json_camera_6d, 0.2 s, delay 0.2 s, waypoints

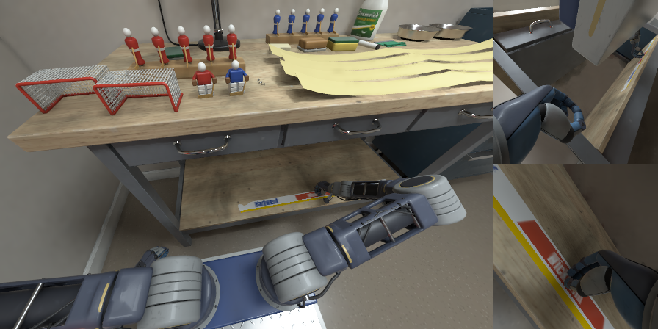R 404 164 926, 0 66 75, -31 -71 63, 5, tips 13 35 104, 18 51 105, 3 54 105, -11 46 102. L -312 342 649, 40 -5 92, -34 92 20, 0, tips 14 -34 90, 16 -42 91, 6 -38 53, -8 -36 47. Head -10 48. Camera 1057, 0 -67 -74
{"right": {"position": [0.404, 0.164, 0.926], "rotation": [-0.951, 0.231, -0.205, -0.309, -0.714, 0.629], "gripper": 0.005, "thumb": [0.013, 0.035, 0.104], "index": [0.018, 0.051, 0.105], "middle": [0.003, 0.054, 0.105], "ring": [-0.011, 0.046, 0.102]}, "left": {"position": [-0.312, 0.342, 0.649], "rotation": [0.853, 0.388, -0.349, -0.337, 0.920, 0.200], "gripper": 0.000, "thumb": [0.014, -0.034, 0.090], "index": [0.016, -0.042, 0.091], "middle": [0.006, -0.038, 0.053], "ring": [-0.008, -0.036, 0.047]}, "head": [-0.180, 0.840]}

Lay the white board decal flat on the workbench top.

{"right": {"position": [0.403, 0.161, 0.920], "rotation": [-0.948, 0.234, -0.214, -0.317, -0.704, 0.635], "gripper": 0.039, "thumb": [0.013, 0.005, 0.104], "index": [0.018, 0.070, 0.106], "middle": [0.004, 0.069, 0.105], "ring": [-0.011, 0.068, 0.102]}, "left": {"position": [-0.313, 0.342, 0.649], "rotation": [0.853, 0.388, -0.349, -0.337, 0.920, 0.200], "gripper": 0.000, "thumb": [0.018, -0.053, 0.077], "index": [0.020, -0.025, 0.077], "middle": [0.006, -0.038, 0.053], "ring": [-0.008, -0.036, 0.047]}, "head": [-0.180, 0.840]}
